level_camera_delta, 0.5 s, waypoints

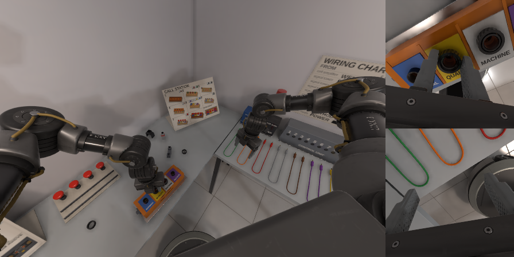R 275 590 422, 0 100 0, 52 0 -85, 89. L -176 633 229, 0 100 0, 99 0 15, 31. Base. Camera 1462, 0 71 70, 100 0 0

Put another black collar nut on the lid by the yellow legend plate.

R500500500 L499501497499629501469 B500500500
